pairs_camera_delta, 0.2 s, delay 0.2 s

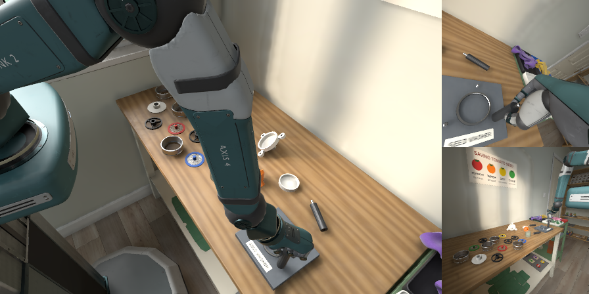R 157 251 613, 0 69 72, 99 11 -10, 8, tips 15 30 124, 16 62 125, 7 44 71. Camera 718, 0 -69 -72

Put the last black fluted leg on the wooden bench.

position x=+0 y=-1 z=-1 rotation rx=+0.1 ry=+0.0 rz=+0.0 grip=-8 thumb thumb_x=+1 thumb_y=+8 thumb_z=-2 index index_x=+1 index_y=-9 index_z=-3 middle middle_x=+0 middle_y=+0 middle_z=-4
